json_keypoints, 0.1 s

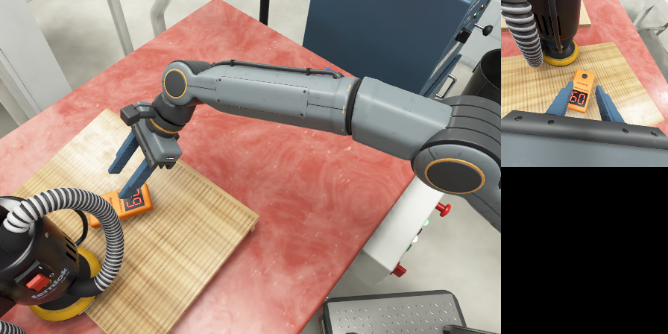R 373 833 1036, -22 60 -77, 91 41 5, 53. Camera -42 619 1732, 53 -7 -85, -8 -100 3
{"arm": {"points": [399.5, 761.6, 1128.3, 339.4, 818.7, 1034.2, 405.8, 848.2, 1037.8]}}

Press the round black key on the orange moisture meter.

{"arm": {"points": [407.4, 737.2, 1148.1, 339.0, 788.1, 1050.9, 428.0, 825.0, 1055.4]}}
